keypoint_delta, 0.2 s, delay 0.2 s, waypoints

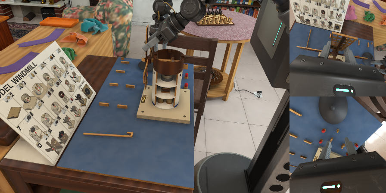R 84 498 1055, 0 100 0, 83 1 56, 44. L 12 363 797, -74 67 12, 16 0 99, 41. Base. Camera 661, 1 61 79, 100 -1 0

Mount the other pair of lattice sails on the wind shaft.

R500500500499500500499500500 L500500500502500519496500481 B500500500
